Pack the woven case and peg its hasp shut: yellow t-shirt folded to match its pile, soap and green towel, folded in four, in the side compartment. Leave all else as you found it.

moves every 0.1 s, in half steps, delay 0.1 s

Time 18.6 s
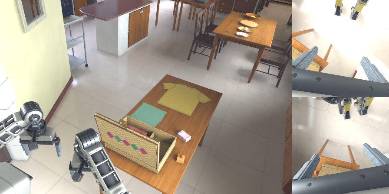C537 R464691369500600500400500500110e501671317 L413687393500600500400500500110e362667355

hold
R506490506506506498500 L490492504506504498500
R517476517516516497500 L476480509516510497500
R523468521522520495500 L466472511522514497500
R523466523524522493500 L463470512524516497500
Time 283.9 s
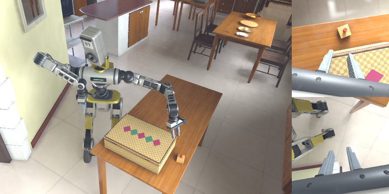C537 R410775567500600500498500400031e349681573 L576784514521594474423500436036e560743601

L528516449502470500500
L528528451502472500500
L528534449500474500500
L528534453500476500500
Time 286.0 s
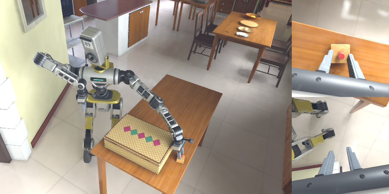C537 R410775567500600500498500400031e349681573 L587812497527595485451500413036e541754570

hold
L500500500500500500492
L500502498
L500502498500500500492
hold
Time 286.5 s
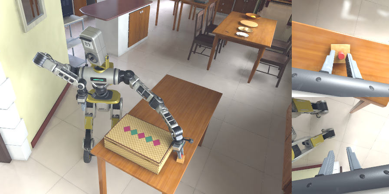C537 R409775567500600500498500400031e349681573 L587813497527595485451500413028e541754569

L500500500500500500492
hold
L500500500500500500494
hold
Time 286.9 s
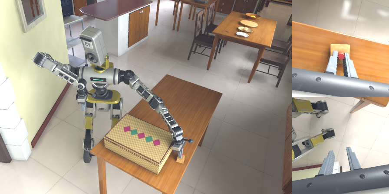C537 R409775567500600500498500400031e349681573 L587813497527595485451500413015e540754569

hold
L500490502
L500478502500500500495
L502464500
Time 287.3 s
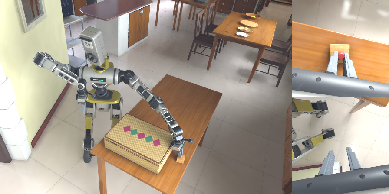C537 R409775567500600500498500400031e349681573 L587812497527595485450500413013e541754570

L502454498
L502452500
L502456500
L502474500
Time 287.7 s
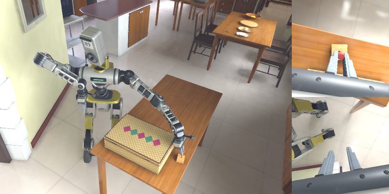C537 R409775567500600500498500400031e349681573 L588803497527595485451500413013e543751571

hold
hold
hold
L498474504500504500500
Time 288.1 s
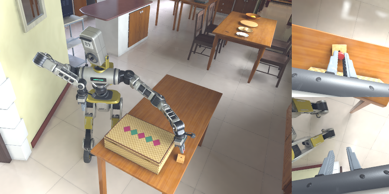C537 R409775567500600500498500400031e349681573 L588799497527595485450500413013e543750571

L498446506500508500500
L498434508500510500500
L496440510500510500500
L485450523500518502500
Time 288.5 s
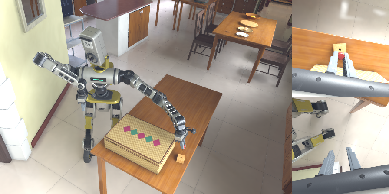C537 R409775567500600500498500400031e349681573 L587789498526595483445500416013e546747573

L474460541500528502500
L468466549500532500500
L466470551500532500500
L466482551500532502500
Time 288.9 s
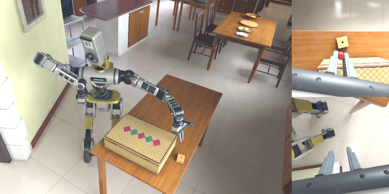C537 R410775567500600500498500400031e349681573 L582780507523595478430500429013e554746585

L466492551500534502500
L466498551502536502500
L466500551502534502500
L466500551500534502500
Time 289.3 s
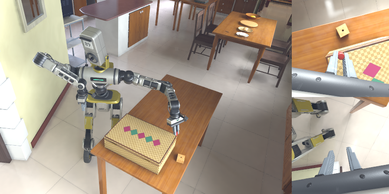C537 R410775567500600500498500400031e349681573 L575778518516595474414501449013e560740601

L466498551500534502500
L466498549500534502500
L466500547500534502500
L466500549500534502500
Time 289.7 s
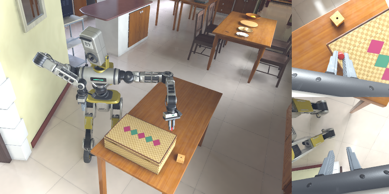C537 R409775567500600500498500400031e349681573 L567778529509595470404500472013e562727615

L466498551500534500500
L466498551500534500500
L466500549500534502500
L462506548500534502500
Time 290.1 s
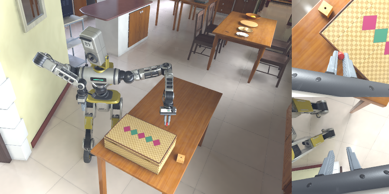C537 R409775567500600500498500400031e349681573 L560777540501595469400500498013e560714627

L458514548500534500500
L454516550502534500500
L454516550502536500500
L454516550500536500500
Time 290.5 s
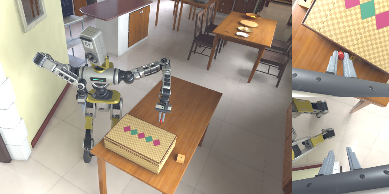C537 R409775567500600500498500400031e349681573 L550780550493595470403500523013e556709635

L454520548500534502500
L462528534500524502500
L473538519500516500500
L479544511502512500500
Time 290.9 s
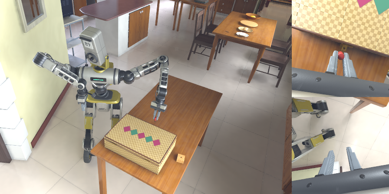C537 R409775567500600500498500400031e349681573 L542785559486595472410500544013e553706641

L481542511502510500500
L488526507500506500500
hold
L500500500
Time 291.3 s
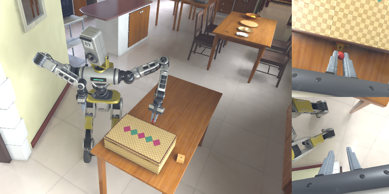C537 R409775567500600500498500400031e349681573 L538793561484595473413500549013e555707639

hold
L500500498
L494506490
L489512483
L491514486
L496512494
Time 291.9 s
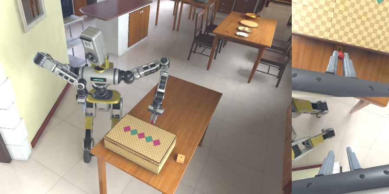C537 R409775567500600500498500400031e349681573 L537794559484595473413500549013e556709637

L500506498
L500502500
hold
hold
L500502500
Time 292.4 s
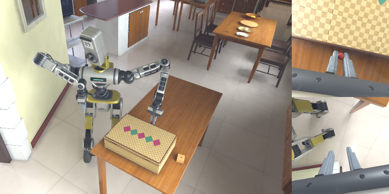C537 R409775567500600500498500400031e349681573 L537795558484595473413500549013e556709636

L500506500
L500510498
L500510498
L500512500
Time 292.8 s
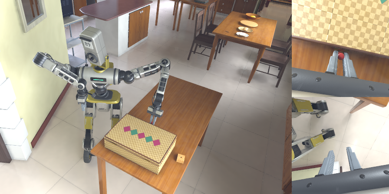C537 R409775567500600500498500400031e349681573 L537797558484595473413500549013e557710635

L500512500
L500512500
L500512500
hold
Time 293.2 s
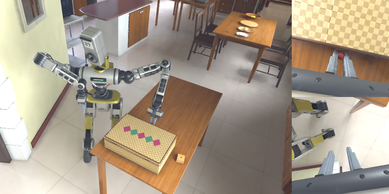C537 R409775567500600500498500400031e349681573 L537800558484595473413500549013e557711634

hold
hold
L500504500
L500510500
L498512500
